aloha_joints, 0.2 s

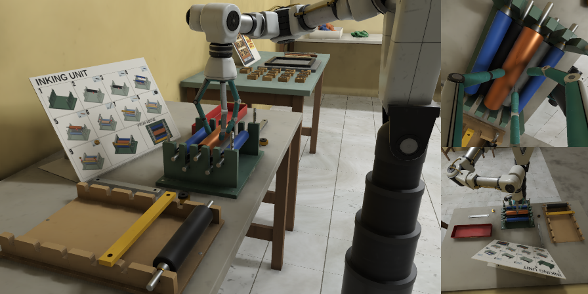R joints 69 43 -73 112 -107 96 69, 441 -110 114, 3 0 -100, -100 7 -3, 49, tips 0 -27 200, 28 17 200, -29 18 200. Torso joints 372. Camera 179 836 457, 24 -90 -37, -97 -26 0
[1.202, 0.750, -1.270, 1.947, -1.866, 1.684, 1.203, 0.28, 0.000, -0.027, 0.200, 0.028, 0.017, 0.200, -0.029, 0.018, 0.200, 0.372]

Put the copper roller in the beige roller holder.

[1.206, 0.750, -1.267, 1.950, -1.861, 1.690, 1.206, 0.26, 0.000, -0.023, 0.200, 0.026, 0.015, 0.199, -0.027, 0.016, 0.200, 0.372]
